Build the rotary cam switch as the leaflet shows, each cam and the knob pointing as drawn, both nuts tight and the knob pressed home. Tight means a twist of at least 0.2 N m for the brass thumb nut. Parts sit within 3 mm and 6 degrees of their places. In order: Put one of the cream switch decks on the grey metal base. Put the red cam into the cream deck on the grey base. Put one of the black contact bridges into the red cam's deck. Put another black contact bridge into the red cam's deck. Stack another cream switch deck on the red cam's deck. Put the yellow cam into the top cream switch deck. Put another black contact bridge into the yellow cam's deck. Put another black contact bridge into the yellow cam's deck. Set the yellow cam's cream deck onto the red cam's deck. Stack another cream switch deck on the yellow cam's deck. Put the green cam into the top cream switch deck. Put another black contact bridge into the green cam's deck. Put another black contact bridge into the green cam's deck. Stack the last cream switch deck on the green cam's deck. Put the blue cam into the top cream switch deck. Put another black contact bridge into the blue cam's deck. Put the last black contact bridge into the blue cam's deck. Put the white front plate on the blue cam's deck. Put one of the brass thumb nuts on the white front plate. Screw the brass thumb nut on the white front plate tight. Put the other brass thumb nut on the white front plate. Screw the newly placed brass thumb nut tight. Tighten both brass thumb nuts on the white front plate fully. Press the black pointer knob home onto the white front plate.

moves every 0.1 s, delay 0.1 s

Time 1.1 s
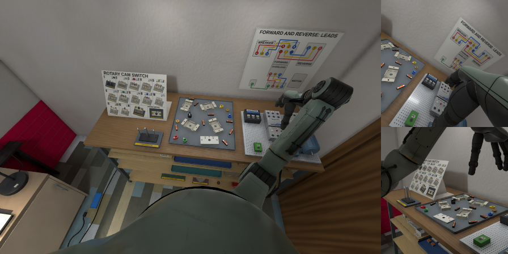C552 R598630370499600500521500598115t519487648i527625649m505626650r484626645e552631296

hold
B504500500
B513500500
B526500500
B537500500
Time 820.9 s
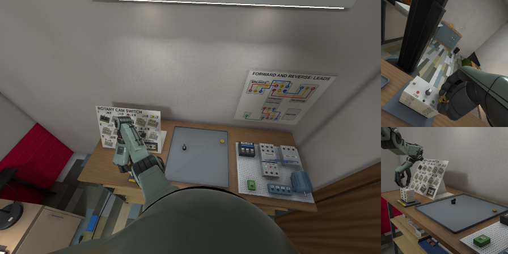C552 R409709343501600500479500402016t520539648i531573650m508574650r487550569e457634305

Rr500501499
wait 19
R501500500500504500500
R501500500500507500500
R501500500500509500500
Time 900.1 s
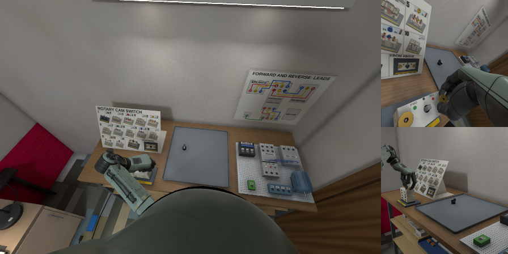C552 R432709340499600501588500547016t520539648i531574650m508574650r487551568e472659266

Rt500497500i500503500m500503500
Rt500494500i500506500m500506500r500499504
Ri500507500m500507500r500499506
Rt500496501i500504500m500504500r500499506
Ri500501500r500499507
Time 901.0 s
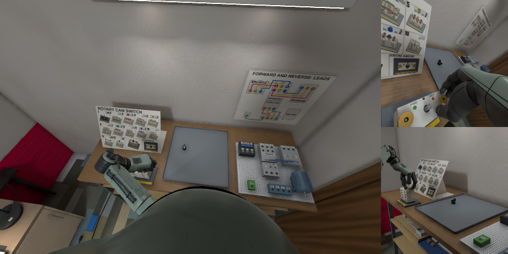C552 R432709340499600501588500547030t520532649i531581650m508581650r487549579e472659266

hold
hold
hold
hold
R500500500500495500500
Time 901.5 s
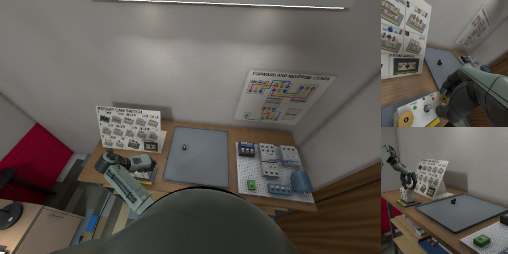C552 R432709340499600501588500547030t520531649i531581650m509580650r487549580e472659266

R500500500500490500500
R500499500500488500500
R501499499500488500500
R501500499500487500500
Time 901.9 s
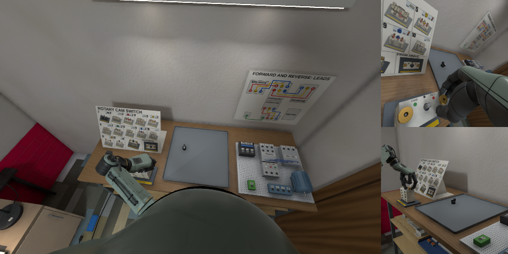C552 R432708340499600501580500560030t520532649i531581650m509580650r487549580e475660263

R500500500500486500500
R500500500500486500500
R500500500500486501500
R501500499501486501500
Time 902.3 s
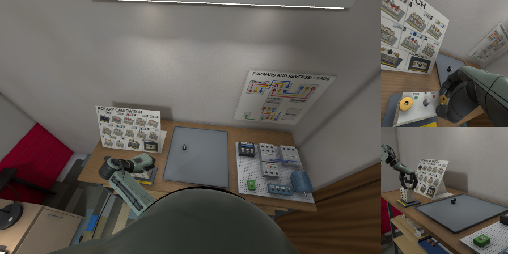C552 R432708340499600500568500574030t520532649i531581650m509580650r487549580e479661260

R501499499501485500500
R500499500500485500500
R500500500500485500500
R500500500500484500500
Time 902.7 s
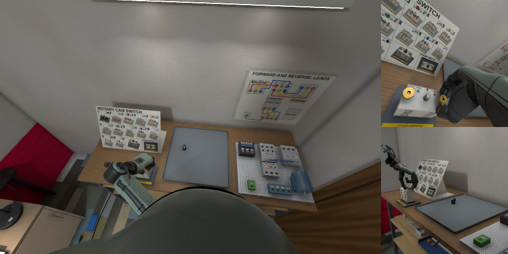C552 R432708340499600500549500587030t520532649i531581650m509580650r487549580e484663255

R500500499500484501500
R501499500501483501500
R501500499501483500500
R500500499500483500500
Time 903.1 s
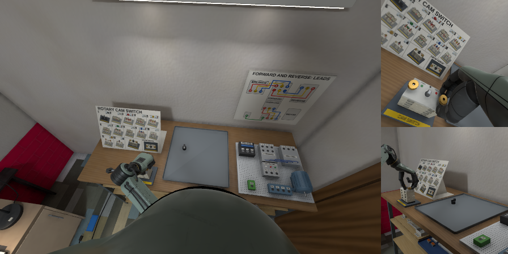C552 R432708340499600500526500597030t520532649i531581650m509580650r487549580e490664251

R500500500500483500500
R501500501500483501500
R501500500500483501500
R501499500500483501500
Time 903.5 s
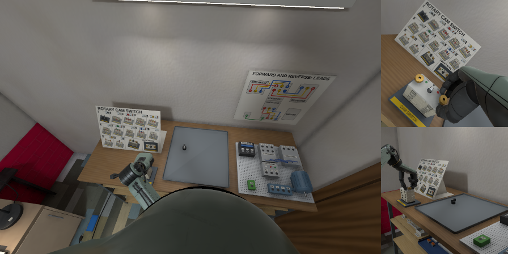C552 R432708340499600499496501600030t520531649i531581650m509580650r487549580e495664246

R501500499500482500500
R501500500500482500500
R500500500500482500500
R500500500500482501500
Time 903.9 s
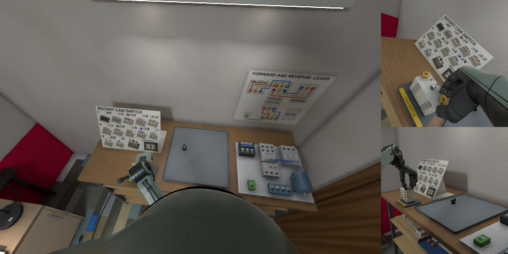C552 R432708340499600499472501596030t520531649i531581650m509580650r487549580e497664245

R501500500500482501500
R501500500500482500500
R501500500500482500500
R501500500500482500500
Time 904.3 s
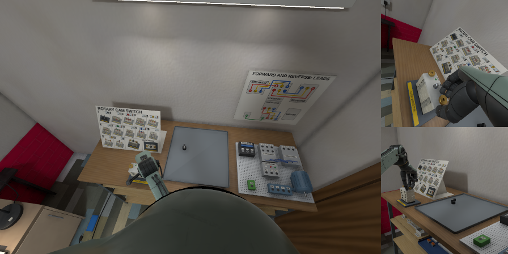C552 R432708340499600499446501584030t520531649i531581650m509580650r487549580e497664244

R500500500500482500500
R500500500500482500500
R501500501500482500500
R501500501500482500500
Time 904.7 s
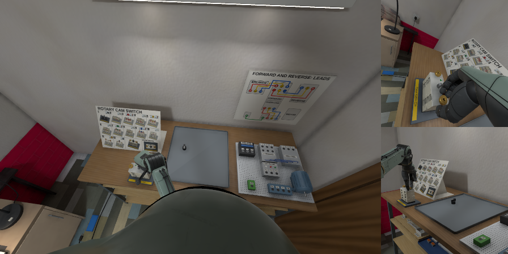C552 R432708340500600499425500566030t520531649i531581650m509580650r487549580e496664247

R500500501499482500500
R500500501499482500500
R500500500500482500500
R500500500500483500500
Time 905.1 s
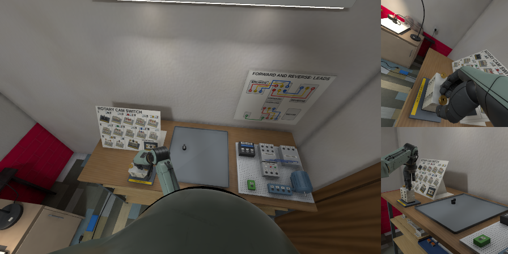C552 R432708340500600499409501542030t520531649i531581650m509580650r487549580e494664253

R501501500499483500500
R501500501499483500500
R500500501500483500500
R500500501500483500500
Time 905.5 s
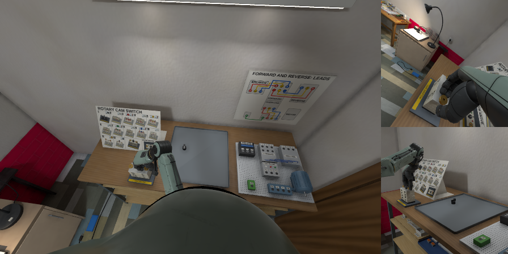C552 R432708340500600499401500516030t520531649i531581650m509580650r487549580e492663260

R500500500499483500500
R500500499499484500500
R500501500500484500500m500502501
R500501501500484500500
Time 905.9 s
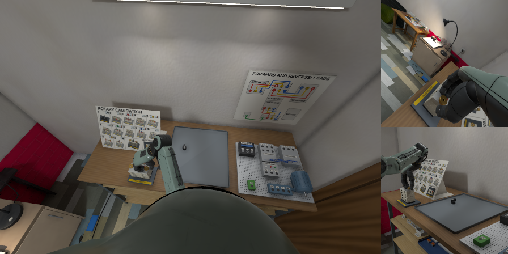C552 R432708340500600499400500490030t520531649i531581650m508580649r487549580e490661267

R500501500499484499500
R499500500499485499500m499502500
R499500501500485500500
R500500501500485500500m500499500
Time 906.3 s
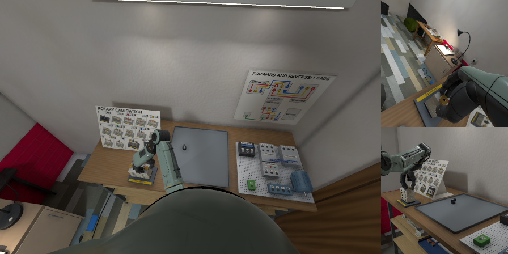C552 R432708340501600499407500464031t520532649i531581650m508582650r487549580e487659275

R501500500500486500500
R500500500500487500500
R500500501500487500500
R500500501500487499500
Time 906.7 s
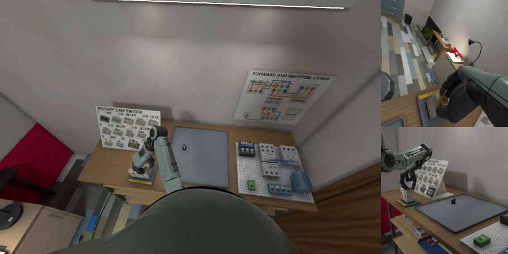C552 R432709340500600499415500447030t520532649i531581650m508581650r487549580e485657280

R500500500500487499500
R500500500499488500500
R500500500499489500500
R500500500500493500500
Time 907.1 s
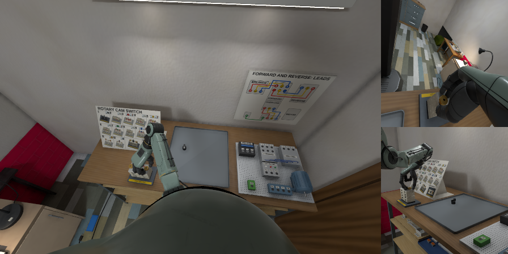C552 R432709340501600499428500431030t520532649i531581650m508580650r487549580e482655285

hold
Rm500501500
hold
Rt500502500i500499500m500499500
Ri500499500m500498499
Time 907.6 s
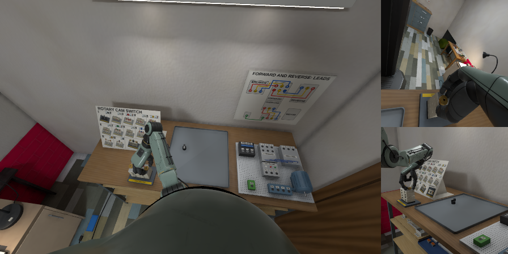C552 R432709340501600499432500426029t520532649i531581650m508580650r487549580e481654286

Rt500506499i500498500m500496499r500500498
Rt500502500m500497500r500499500
Rt500504500i500495500m500496500r500500501
Rm500496500r500500501
Rt500504500i500496500m500495500
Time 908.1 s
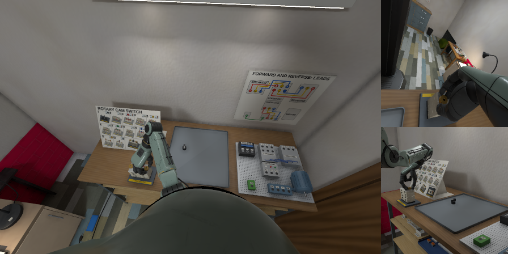C552 R432709340501600499432500427022t520536649i531577650m508576650r487548580e481654286

R500500500t500504500i500496500
R500500500500501500500t500499500i500496500m500501500
R500500500500505500500t500503499i500499500m500498499
R500500500500509500500t500508498i499497499m500496499r500500497
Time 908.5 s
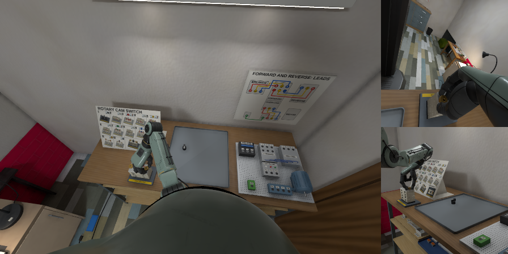C552 R432709340501600499431500428017t520537649i531573650m508574650r487549580e481654286

R501500500500511500500t500509498m500495499r500500496
R501500500500512500500t500507498
R500500500500513500500t501507498i500497499m499494498r500500497
R500500500500513500500t501509498i499496499r500500497
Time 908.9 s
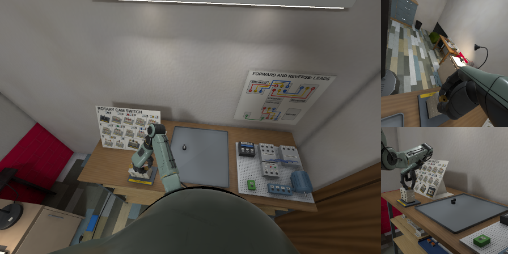C552 R432709340501600499419500441014t520540648i530573650m508574650r487549576e483656283

R500500500500513500500r500500497
R500500500500514500500t501510497m500493497r500500497
R500500499500514500500i500495498r500501497
R500500499500514500500t501510497r500501497
